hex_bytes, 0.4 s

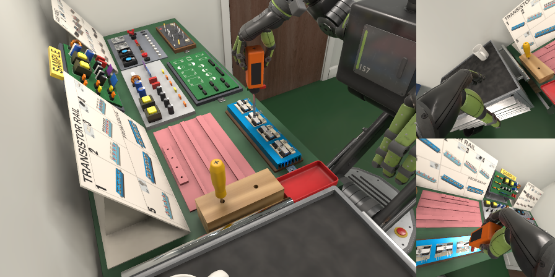R 79 408 714, -2 100 -3, -99 -2 14, 35, tips 7 20 123, 22 68 125, 5 73 126, -12 70 122, -27 67 109. L 245 307 293, 0 100 0, 87 0 49, 96, tips 15 12 123, 21 -106 124, 4 -106 125, -13 -107 122, -28 -104 102. Base. Camera 1431, -7 68 73, 100 10 0

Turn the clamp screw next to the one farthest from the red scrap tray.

8047F980080D806692CE08538087F17FF81F8147FA7E37F27FE80D7FA8008008007FC7FA804800800800000800800800800800800800800800800800800800800800800800800
